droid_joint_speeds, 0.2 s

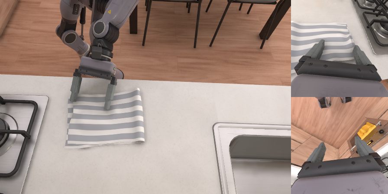R joints 113 7 -79 92 -66 103 -90, 341 12 605, 0 0 -100, 0 100 0, 94. L joints 30 105 -66 102 5 -26 -70, 409 670 401, 72 47 -52, 55 -84 1, 92. Torso joints 375. Camera 533 1007 972, -38 -36 -85, -73 69 3

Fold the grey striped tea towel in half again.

[0.00, 0.01, 0.00, 0.02, 0.00, 0.00, 0.01, 0.00, -0.04, 0.09, 0.08, 0.12, 0.12, -0.05, -0.07, 0.02, 0.000]
